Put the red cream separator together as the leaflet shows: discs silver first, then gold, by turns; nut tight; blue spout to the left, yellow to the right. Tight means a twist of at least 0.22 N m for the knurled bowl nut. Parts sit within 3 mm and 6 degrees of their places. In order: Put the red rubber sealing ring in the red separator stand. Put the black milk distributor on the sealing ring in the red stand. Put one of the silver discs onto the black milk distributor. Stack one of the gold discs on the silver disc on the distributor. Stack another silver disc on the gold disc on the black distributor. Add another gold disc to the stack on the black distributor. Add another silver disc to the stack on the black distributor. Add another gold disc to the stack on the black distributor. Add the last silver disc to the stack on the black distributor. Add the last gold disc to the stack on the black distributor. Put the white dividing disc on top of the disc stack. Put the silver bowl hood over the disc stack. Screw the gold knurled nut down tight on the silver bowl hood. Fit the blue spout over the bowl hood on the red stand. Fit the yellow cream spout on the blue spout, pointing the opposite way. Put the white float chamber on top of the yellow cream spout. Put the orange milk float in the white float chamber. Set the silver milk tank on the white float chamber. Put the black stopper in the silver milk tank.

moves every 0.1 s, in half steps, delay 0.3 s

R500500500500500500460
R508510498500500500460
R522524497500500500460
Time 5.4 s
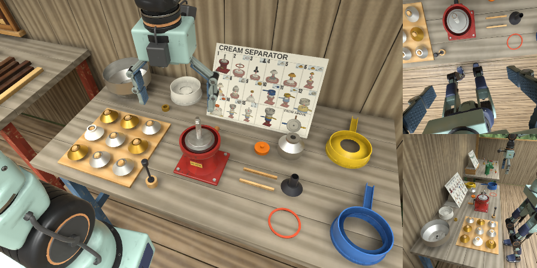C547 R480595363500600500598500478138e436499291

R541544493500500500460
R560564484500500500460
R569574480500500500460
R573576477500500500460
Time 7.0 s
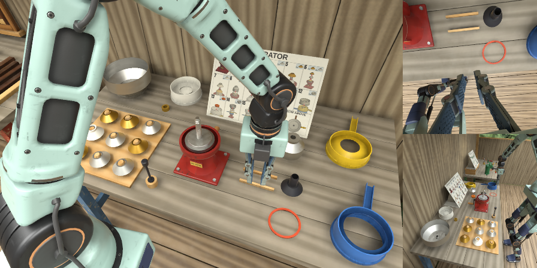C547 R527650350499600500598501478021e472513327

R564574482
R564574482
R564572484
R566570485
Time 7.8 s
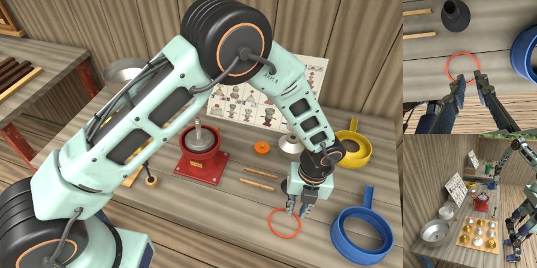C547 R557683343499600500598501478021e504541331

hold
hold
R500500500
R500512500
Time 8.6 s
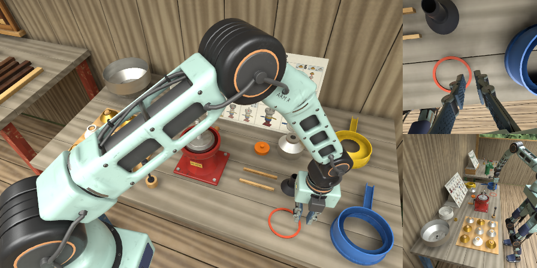C547 R561690342500600500598500478021e509549330

R500526500
R502516500
R500508500
hold
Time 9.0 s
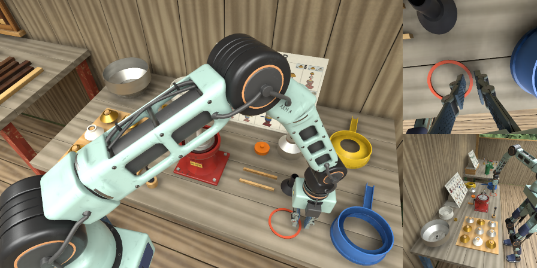C547 R561698343500600500598500478021e512555331

hold
R498504500500500502478
hold
R498502500500500500500
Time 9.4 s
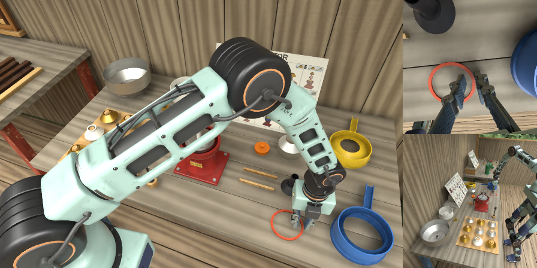C547 R561699342501600500598499478021e512557331

hold
hold
hold
hold
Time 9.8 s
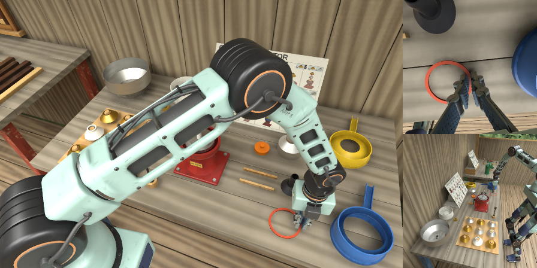C547 R561700343501600500598499478007e512557331

hold
R498480502
R493458506
R479434517
R465422528
R455422539
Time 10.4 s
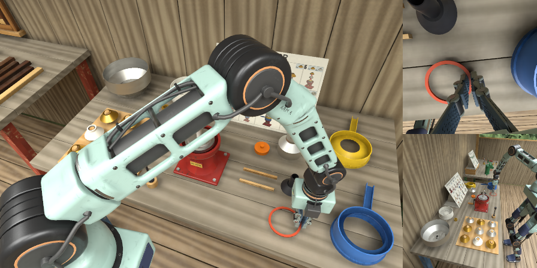C547 R561697343501600500598499478006e512556331

R448428544498500500500
R444432552
R444436553
R442436554500500500500
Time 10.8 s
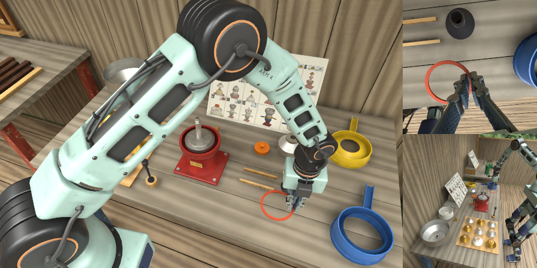C547 R553680350501600500598499478006e503542333

R440436554
R443438556
R445442557
R445440557e437470512
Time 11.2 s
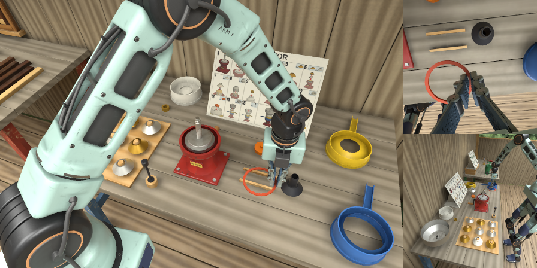C547 R540666361502600500598498478006e489529338

R441438556498500500500e436470508
R439440557e441470501
R439442555500500500500
R435446558500500500500
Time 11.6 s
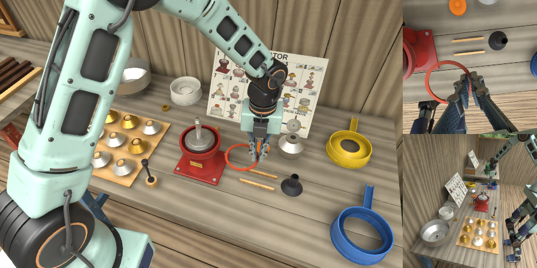C547 R527652374502600500598498478006e475521340

R433452558
R431464565
R433480566500500500500
R442500554
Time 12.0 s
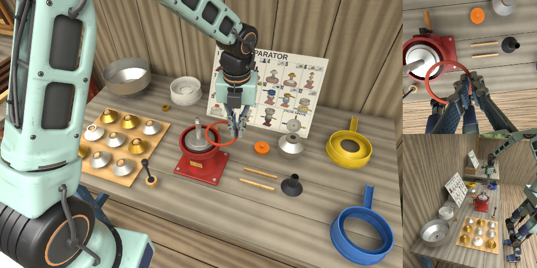C547 R513639387503600500597497478006e462515340

R457518538
R478542519
R494562508
R498572502
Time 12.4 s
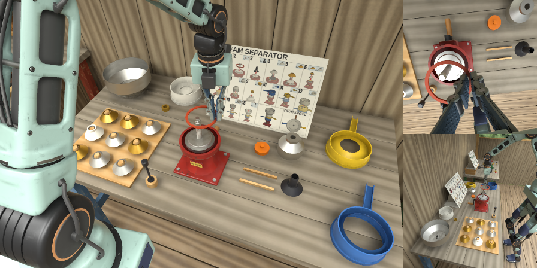C547 R500636399504600499597496478006e454515343

R498570502
R498558502502500498500
R498544500
R498522500
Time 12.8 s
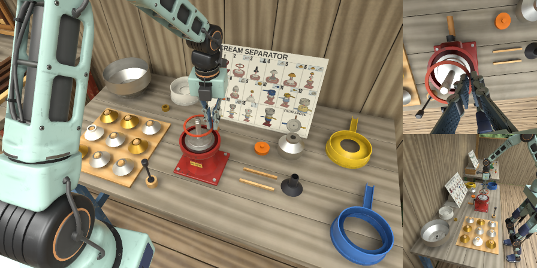C547 R498650401503600499598497478006e456520349

R500506500
hold
hold
R500508500
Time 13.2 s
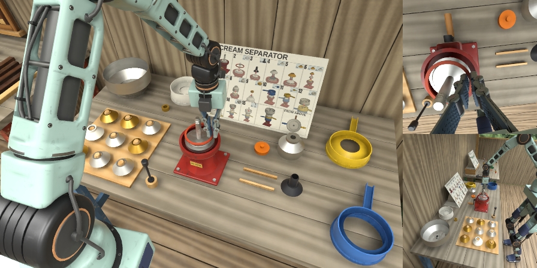C547 R497658401504600500597496478006e458524354

R498516502
R498518502
R498514500
R498512500
R498510500
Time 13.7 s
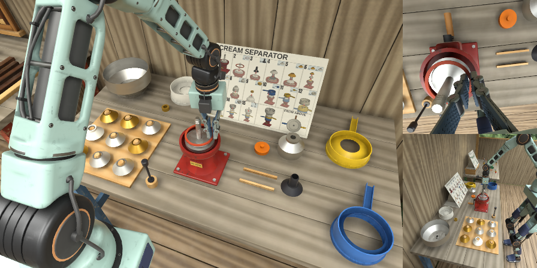C547 R497660401504600499597496478006e458525354

R500506500
hold
hold
R500500500500500500514
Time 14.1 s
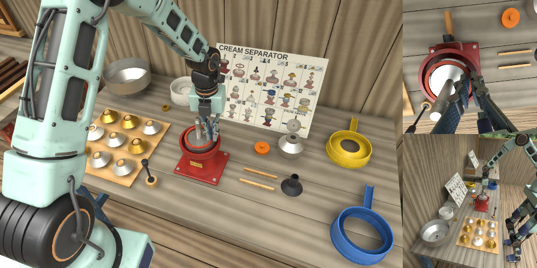C547 R497662402504600499597496478006e458527356

R500500500498500500508
hold
R498502500500500500500
R500490500
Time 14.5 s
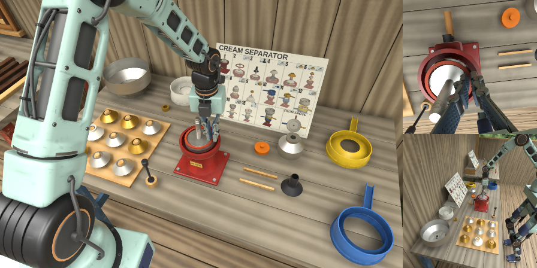C547 R497662402504600499597496478009e459527356

R500470502
R500442502
R500416500
R502404498
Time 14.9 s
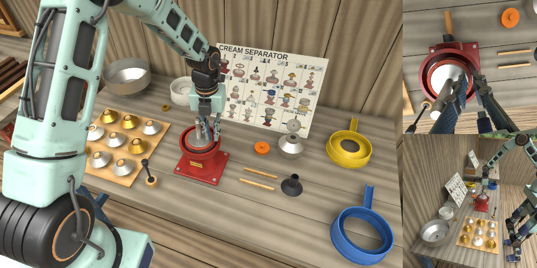C547 R497661402504600499597496478014e458526356

R506406499
R520432496498498500500
R540468487498496502500
R560508476500496502533
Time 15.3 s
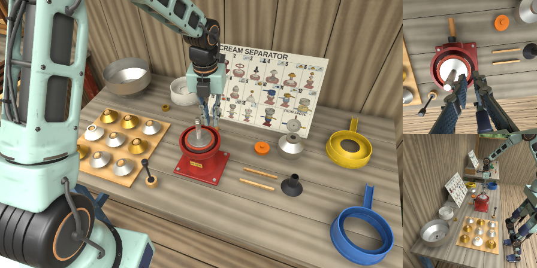C547 R497642402504600500597496478014e455518347

R575540471500494502500
R581554469500494502500
R582558473500494500500
R580556474500494500500
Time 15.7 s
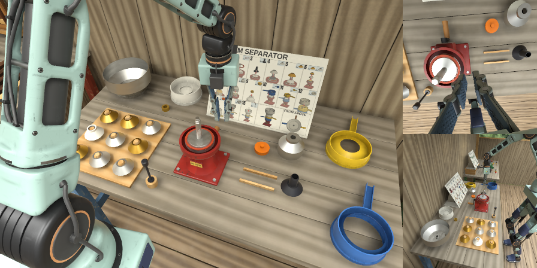C547 R507638398503600500598497481019e457516343

R584556471500494500500e558544514
R587554466500494500500e559546509
R582554465502494500500e562544502
R580556464502494500500
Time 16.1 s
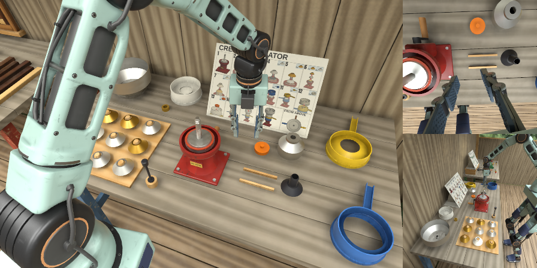C547 R525650392502600499599498486047e471524347

R582558463500494500500
R582556465500494502500
R580552466502494502500
R569544470502494500500
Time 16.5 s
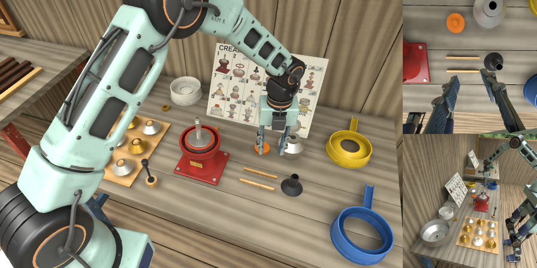C547 R544663384501600499600499490047e485535348

R549532481
R527518492500498498500
R511508495
hold
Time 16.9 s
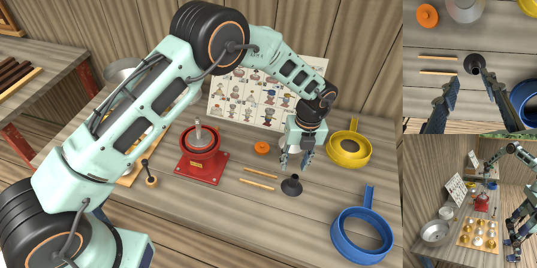C547 R560674377499600500600501495047e499548345

hold
hold
R498518500502500500500
R498538498
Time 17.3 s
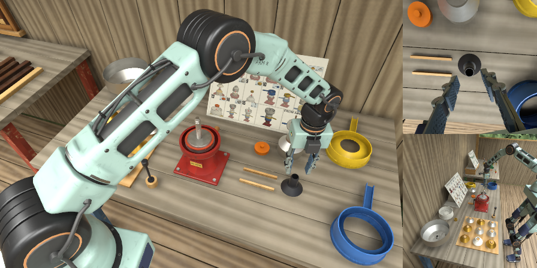C547 R562675376500600499600500495047e501551345

R500552500
R503552505
R500544502
R500534500502500498500
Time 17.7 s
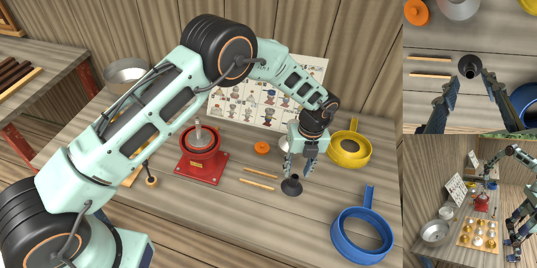C547 R562681376500600500600500495047e502553345

R500520500
R498510498
R500502500
R500500500
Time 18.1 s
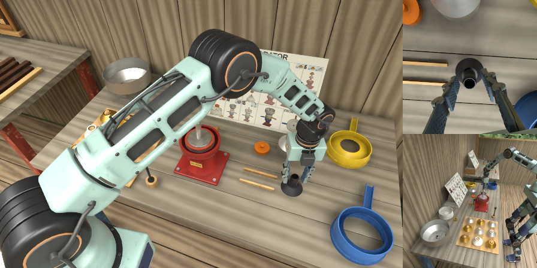C547 R562690376500600501600500495047e504560346

R500500500500500500465
hold
hold
hold
hold
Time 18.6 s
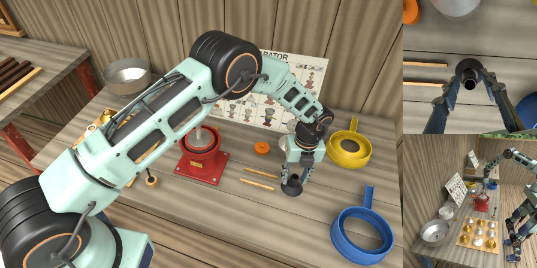C547 R562690376501600501600499495047e505561346

hold
hold
hold
R498478502
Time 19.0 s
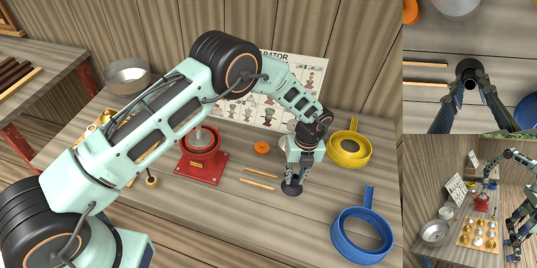C547 R562691376501600501600500495025e505561346

R497454503
R483428506
R466414512
R451412519
R442418523
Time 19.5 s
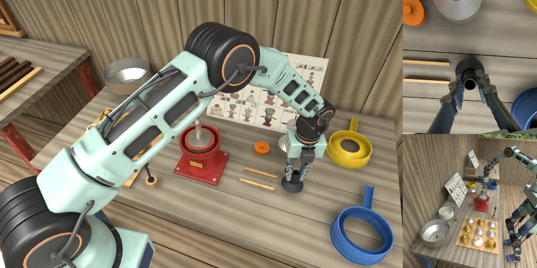C547 R561684377501600501600499495025e503557346

R438422524
R435422521
R433420519
R431416520e435442492
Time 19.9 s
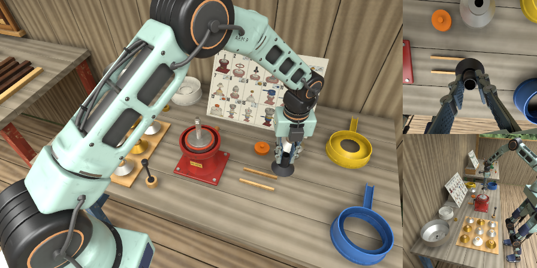C547 R550665381501600501600499495025e493540345

R435420523
R440424526
R437428529
R429434530
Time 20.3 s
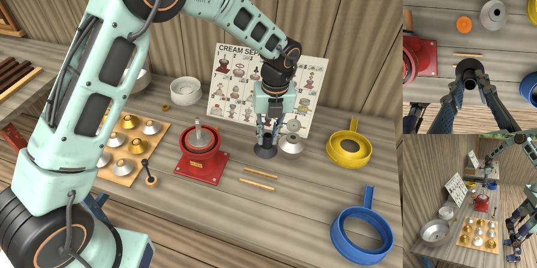C547 R535647386501600501600499495025e479526343

R417444533
R411454532
R409468535
R408484537
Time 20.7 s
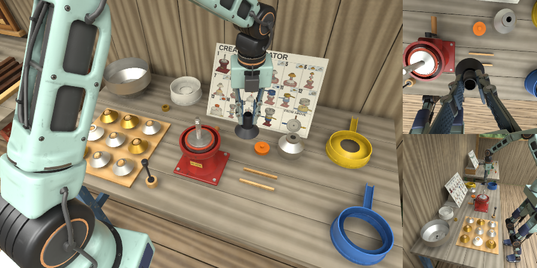C547 R520632392501600501600499495025e467517340

R408500537
R414510536
R430514528
R453512517
